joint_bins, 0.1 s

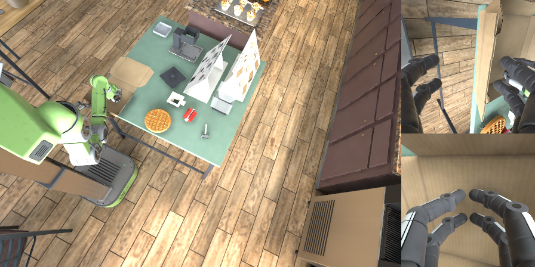R joints -31 -20 61 62 137 109 -5, 474 3 789, 26 0 -97, -97 -1 -26, 4, tips 18 -10 146, 18 9 146, -18 9 146, -18 -9 146. L joints -76 -46 20 139 101 128 21, 253 70 855, 55 1 -83, 83 1 55, 78, tips 18 49 147, 18 -45 147, -18 -46 147, -18 45 147. Torso joints 676. Base. Camera -22 -723 2064, 38 7 -92, 43 -89 11

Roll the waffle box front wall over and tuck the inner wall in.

127 123 127 133 128 123 132 1 128 129 128 128 128 128 128 127 128 128 129 128 135 127 130 129 134 132 120 125 128 126 128 128 131 128 128 131 128 128 125 128 128 128 128 128
